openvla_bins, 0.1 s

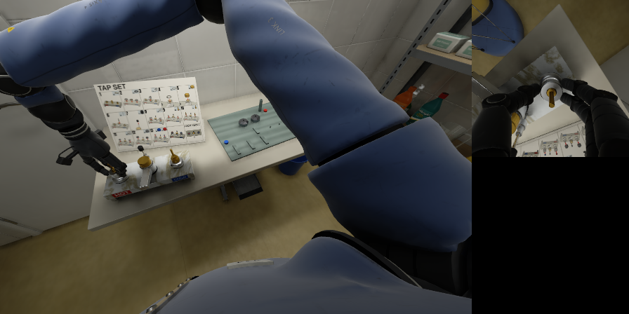R -439 49 586, -1 65 76, -94 -27 21, 36, tips 0 -30 177, 15 28 178, -15 29 179. Base. Camera 590, 0 -64 -77

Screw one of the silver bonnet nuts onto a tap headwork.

128 128 128 128 104 99 76 128 127 128 128 128 128 128 129 128 128 128 128
